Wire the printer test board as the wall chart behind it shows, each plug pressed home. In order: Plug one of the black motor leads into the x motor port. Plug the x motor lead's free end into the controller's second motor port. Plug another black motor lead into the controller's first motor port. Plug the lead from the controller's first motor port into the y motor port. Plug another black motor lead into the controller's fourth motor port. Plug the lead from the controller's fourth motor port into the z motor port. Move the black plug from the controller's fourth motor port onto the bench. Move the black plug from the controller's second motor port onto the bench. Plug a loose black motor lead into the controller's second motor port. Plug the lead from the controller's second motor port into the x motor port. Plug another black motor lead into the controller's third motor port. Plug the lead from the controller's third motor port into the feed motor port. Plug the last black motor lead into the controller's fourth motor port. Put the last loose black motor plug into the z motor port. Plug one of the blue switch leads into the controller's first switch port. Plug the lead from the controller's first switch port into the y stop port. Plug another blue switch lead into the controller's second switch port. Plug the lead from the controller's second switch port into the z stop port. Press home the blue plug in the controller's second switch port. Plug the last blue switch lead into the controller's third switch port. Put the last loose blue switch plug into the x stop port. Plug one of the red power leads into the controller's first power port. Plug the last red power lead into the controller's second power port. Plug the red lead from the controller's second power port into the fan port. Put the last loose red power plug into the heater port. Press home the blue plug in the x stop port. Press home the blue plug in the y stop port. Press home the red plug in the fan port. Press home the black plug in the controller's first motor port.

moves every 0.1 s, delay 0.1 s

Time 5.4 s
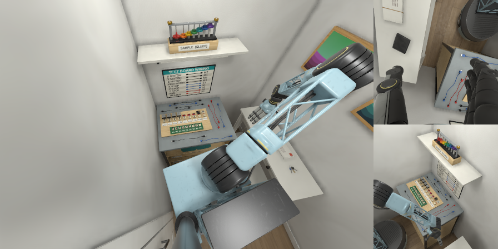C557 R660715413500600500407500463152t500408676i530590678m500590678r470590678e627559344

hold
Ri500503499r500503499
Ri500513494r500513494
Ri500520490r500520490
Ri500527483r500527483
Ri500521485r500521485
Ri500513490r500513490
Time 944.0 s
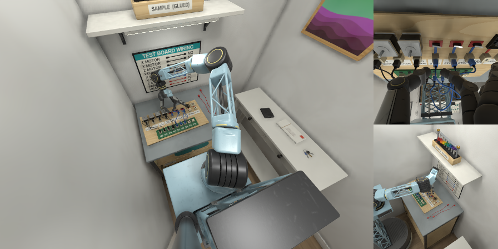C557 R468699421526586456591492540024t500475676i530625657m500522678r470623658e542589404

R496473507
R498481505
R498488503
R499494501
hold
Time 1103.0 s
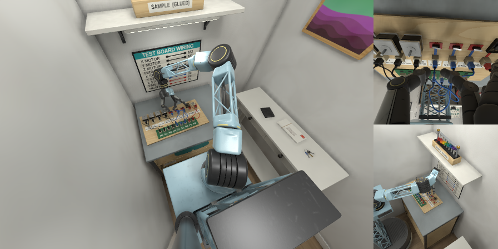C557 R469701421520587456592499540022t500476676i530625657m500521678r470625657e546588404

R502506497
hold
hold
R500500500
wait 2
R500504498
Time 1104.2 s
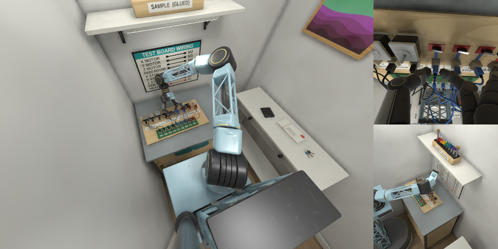C557 R470708417520587456592500540017t500478675i530625657m500518677r470625657e547591404

Ri500500499m500502501r500501499
Rt500500501i500503497m500501501r500503497
Rt500504500m500496500
Rt500506500
Rt500506500m500496500
Rt500501500m500496500
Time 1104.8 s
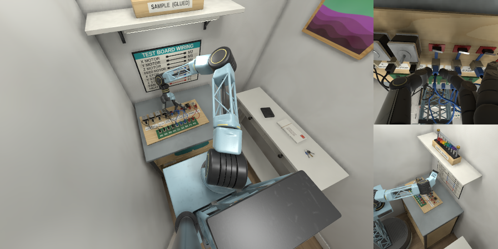C557 R470708417520587456592500540013t500481676i530620661m500517678r470621660e547591404

Rt500504498i500504497m500494498r500503497
R500500500t500513494i500501499m500481491r500500499
Rt500521490i500496503m500470484r500497503
Rt500522490i500492506m500468483r500494504
Ri500492506r500494504
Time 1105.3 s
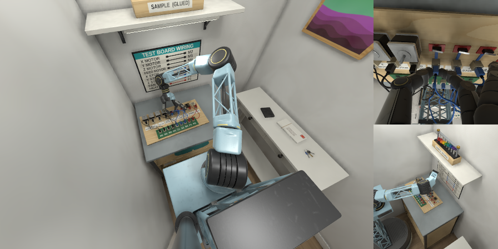C557 R470708417520587456592500540008t500483675i530621661m500515677r470617664e547591404

Rt500521490i500492506r500493505
Ri500492505r500492505
R500500500i500492505r500492505
R500502500i500492505r500493504
R500503500i500492505r500493504
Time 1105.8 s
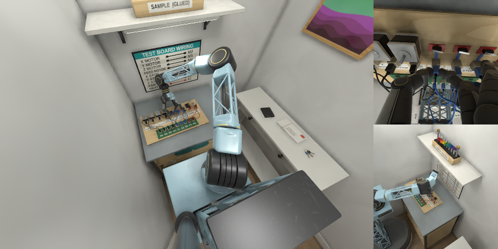C557 R470708417520587456592500540007t500484675i530607670m500515677r470606671e547591404

R500504500t500521490i500492504r500493503
R500505500
R500506500r500495503
Ri500497501r500494503
R500504500
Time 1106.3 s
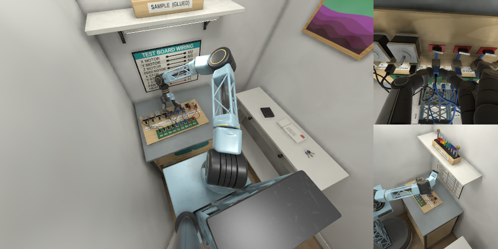C557 R470709418520587456592500540007t500484675i530597675m500515677r470600674e547591405

R500503500
R500502500
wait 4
R500501500
R500500500
hold
R499500500
hold
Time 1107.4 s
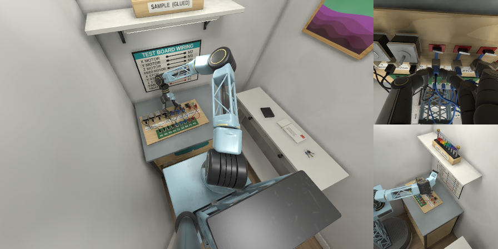C557 R470709417520587456592500540007t500484675i530595676m500515677r470596676e547591405

hold
hold
R499499500
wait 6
R500500500
R500501500
R500502500
R500503499r500499500
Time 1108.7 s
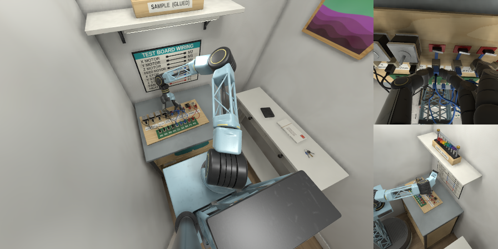C557 R470709417520587456592500540007t500484675i530595676m500515677r470596676e547591405

Rt500514494i500507497m500476489r500507497
R500502499t500502499i500520489m500493497r500519489
Rt500494501i500522486m500504501r500518489
R500501500t500493501i500521485m500506501r500517488
Rt500493501m500506501r500514489
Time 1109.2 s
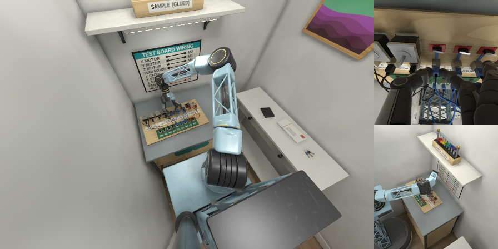C557 R470709417520588456592500540013t500481675i530615665m500517678r470613666e547591405

R501499500t500496500
R500498500t500499500m500501500
R500496502
R498492504
R497488505
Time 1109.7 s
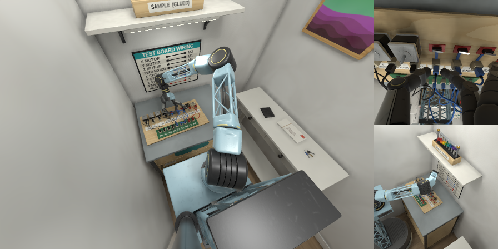C557 R470707418520587456592500540021t500477676i530625657m500521678r470624657e547590404

R496483507
R496481508t500501500m500498500
R497485509499499499500t500502500m500496499r500500501
R500491510498498499500t500509497i500497502m500486495r500496504
R503493513496498499500t500501500i500500499m500499500r500500501
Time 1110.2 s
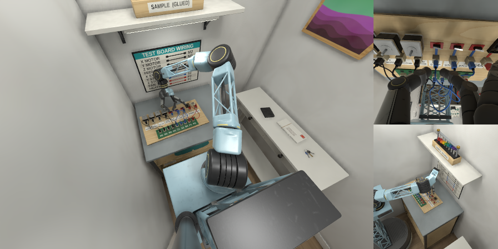C557 R468700422520587455591499541017t500478676i530625657m500518677r470625657e546588404

R507492515495497498500t500506498i500499501m500491497r500497502
R512495514494496497500t500498501i500502498m500506502r500502498
R515499512494495497500m500505502r500503497
R517502510494495497500r500503497
R517503507494496497500t500498501r500505496
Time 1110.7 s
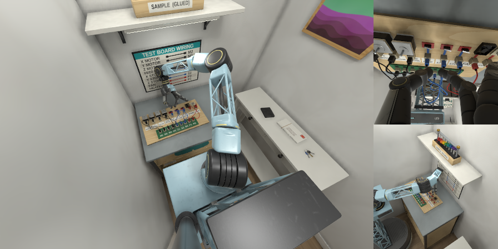C557 R475698429527581448588501547014t500481675i530620661m500517678r470621660e543593405

R515507501496497497500i500503497
R514510495i500503497
R511511491i500503497r500503497
R508511491i500506494
R504509494
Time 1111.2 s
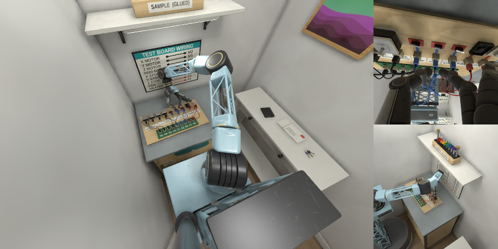C557 R481702427531579446587500549015t500480676i530617663m500518678r470623659e545596406

R502506496r500503497
hold
hold
hold
R502500497t500501500m500498500r500502498
R503501494t500506498i500504497m500491497r500500499
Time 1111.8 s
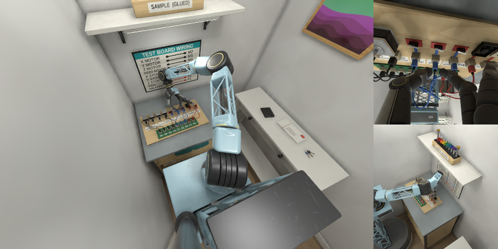C557 R482704426531578446587500550015t500480676i530619662m500518678r470622659e546596406

R503501494t500503500i500506495m500497500r500503497
R502501495t500503499m500496499r500504497
R501502497t500510496i500499500m500486494r500502498
R501503498t500501501i500501499m500501501r500504496
R500503500t500504499i500499500m500495498r500500499
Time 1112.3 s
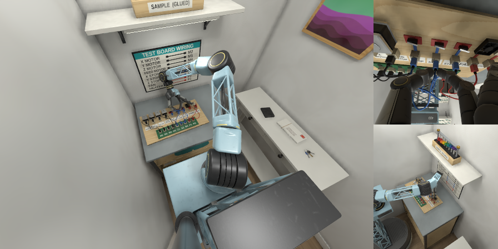C557 R483705423531579446587500550001t500485674i530623659m500509676r470622659e547595406

R500504500t500509497i500493506m500486494r500493505
R500504500t500511495m500483492
R500505500t500505498i500492506m500491497r500492506
R500506500t500503499i500492506m500493498r500492505
R500507499i500492505r500492505
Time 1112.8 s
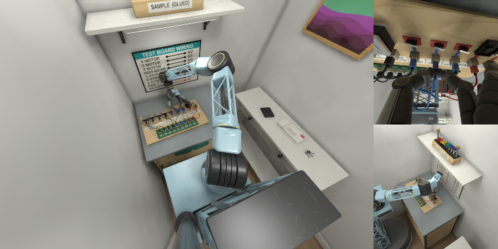C557 R483706424531578446587500550000t500487674i530615665m500509676r470615664e547596406

R500508499i500492505r500492505
R500509499i500492505m500492498r500493504
Rt500504498i500492505m500491497r500493504
Rt500504499i500493504m500492498r500494504
R500507499t500502500i500498501m500495499r500496503
